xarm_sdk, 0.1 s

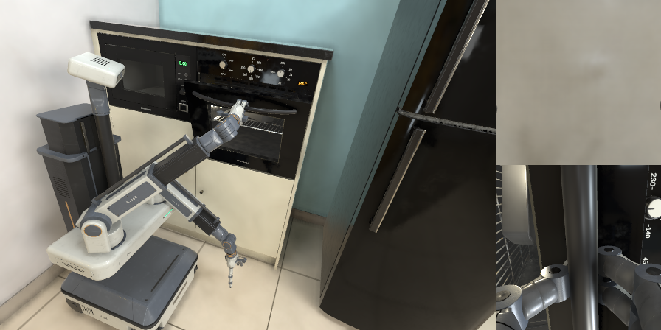R 456 294 1137, -6 99 13, 0 -13 99, 0, tips 0 -2 142, 12 3 144, -12 2 143. L 542 170 205, 23 0 -97, 0 -100 0, 126, tips 0 75 145, 12 -74 147, -12 -74 147. Camera 768 -725 1422, -22 85 -47, 95 30 11
right.set_servo_cartesian([456.3, 294.3, 1137.1, 82.6, 0.6, -176.6])
right.set_gripper_position(0)
right.move_thumb(0.0, -2.4, 142.3)
right.move_index(11.5, 2.8, 143.6)
right.move_middle(-11.5, 1.7, 143.3)
left.set_servo_cartesian([542.0, 170.1, 204.7, -180.0, -13.4, 0.0])
left.set_gripper_position(850)
left.move_thumb(0.0, 75.1, 145.4)
left.move_index(11.5, -74.1, 146.5)
left.move_middle(-11.5, -74.1, 146.5)

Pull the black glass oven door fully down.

right.set_servo_cartesian([455.0, 247.8, 1115.3, 81.1, 1.3, -174.9])
right.move_thumb(0.0, 17.9, 129.5)
right.move_index(11.5, -13.5, 135.1)
right.move_middle(-11.5, -12.8, 135.3)
left.set_servo_cartesian([542.0, 170.2, 204.9, -179.9, -13.4, 0.0])
